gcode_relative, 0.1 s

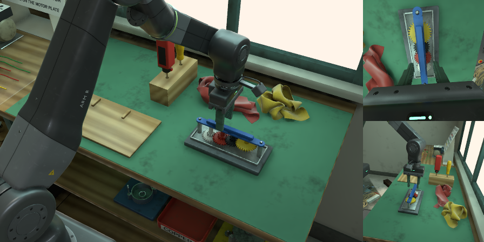R 592 -184 106, 0 0 -100, -100 5 0, 44. Base. Camera -141 -452 826, 64 35 -68, 47 -88 -1

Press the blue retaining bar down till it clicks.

G91 G1 X-7.5 Y2.8 Z17.3
